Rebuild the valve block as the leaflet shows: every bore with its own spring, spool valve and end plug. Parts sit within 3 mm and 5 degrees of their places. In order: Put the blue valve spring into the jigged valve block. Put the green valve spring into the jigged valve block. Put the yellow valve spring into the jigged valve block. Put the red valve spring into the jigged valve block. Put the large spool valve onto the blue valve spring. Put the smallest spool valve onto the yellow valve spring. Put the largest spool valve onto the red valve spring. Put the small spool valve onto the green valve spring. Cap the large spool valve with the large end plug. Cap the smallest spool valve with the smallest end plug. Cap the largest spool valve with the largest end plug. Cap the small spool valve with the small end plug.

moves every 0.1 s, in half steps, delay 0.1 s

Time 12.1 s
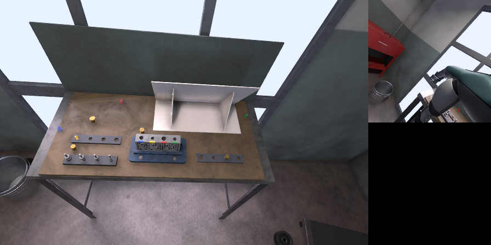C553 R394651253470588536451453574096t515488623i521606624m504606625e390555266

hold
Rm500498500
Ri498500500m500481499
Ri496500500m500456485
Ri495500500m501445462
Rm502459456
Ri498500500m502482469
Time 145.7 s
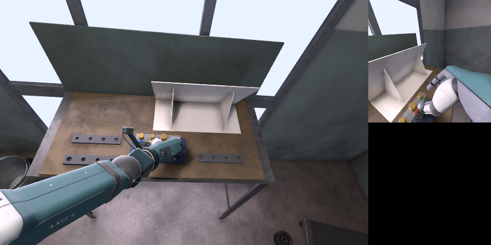C553 R499641335488571570599500516022t515521624i515572625m507544574e433556234

hold
hold
hold
hold
hold
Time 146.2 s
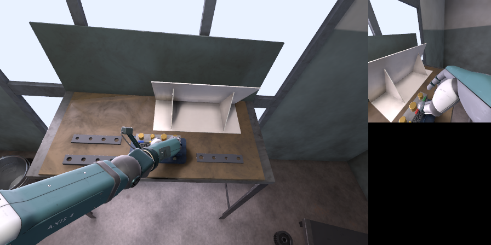C553 R499641336488571570599500516022t515521624i515572625m507544574e433556234

hold
hold
hold
hold
hold
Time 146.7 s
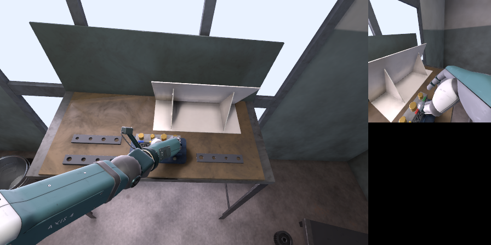C553 R499641336488571570599500516022t515521624i515572625m507544574e433556234

done
